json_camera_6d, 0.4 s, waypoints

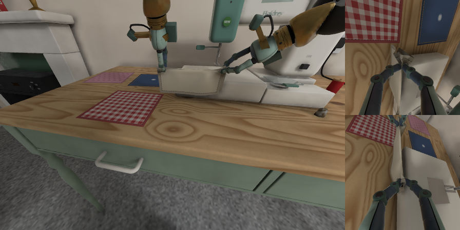R 132 -115 288, -68 24 69, 15 -88 46, 0, tips 0 -4 98, 0 5 99. L -21 -130 309, 8 47 88, 14 -88 45, 0, tips 0 4 97, 0 -6 97. Camera 167, 0 -83 -56
{"right": {"position": [0.132, -0.115, 0.288], "rotation": [-0.720, -0.414, -0.557, 0.151, -0.877, 0.456], "gripper": 0.000, "thumb": [0.000, -0.004, 0.098], "index": [0.000, 0.005, 0.099]}, "left": {"position": [-0.021, -0.130, 0.309], "rotation": [-0.987, -0.089, 0.131, 0.139, -0.880, 0.454], "gripper": 0.000, "thumb": [0.000, 0.004, 0.097], "index": [0.000, -0.006, 0.097]}}

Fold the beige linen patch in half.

{"right": {"position": [0.178, -0.096, 0.278], "rotation": [-0.731, -0.385, -0.563, 0.143, -0.893, 0.426], "gripper": 0.000, "thumb": [0.000, 0.013, 0.089], "index": [0.000, -0.018, 0.086]}, "left": {"position": [0.024, -0.110, 0.300], "rotation": [-0.987, -0.091, 0.132, 0.139, -0.894, 0.427], "gripper": 0.000, "thumb": [0.000, -0.010, 0.090], "index": [0.000, 0.013, 0.087]}}
